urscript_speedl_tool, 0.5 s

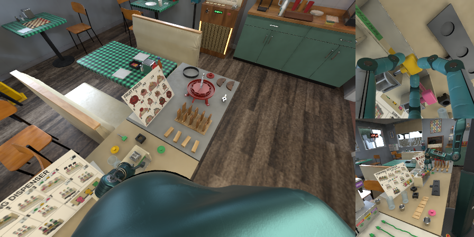R -244 773 148, 2 100 -1, -5 -1 -100, 31, tips 0 -28 152, 12 7 147, -25 14 152. Base. Head -25 55. Camera 923, 0 82 57, 100 0 0

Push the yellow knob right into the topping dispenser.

speedl(in_tool([-0.021, -0.009, 0.000, 0.00, 0.00, 0.00]), a=5)
rq_move(228)
set_thumb([0.000, 0.000, 0.000])
set_index([0.000, 0.000, 0.000])
set_middle([0.000, 0.000, 0.000])
set_base([0.000, 0.000, 0.000])
set_head([0.00, 0.00])
